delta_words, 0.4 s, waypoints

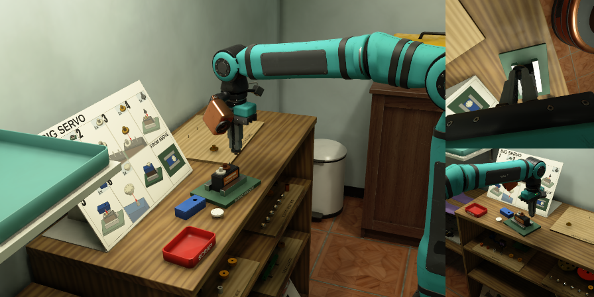R 10 576 1271, 0 100 -1, 79 0 -61, 8. Camera 688, -2 42 91, 100 4 0

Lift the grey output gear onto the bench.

R right 24 down 67 away 49 tipaway 0 close 8
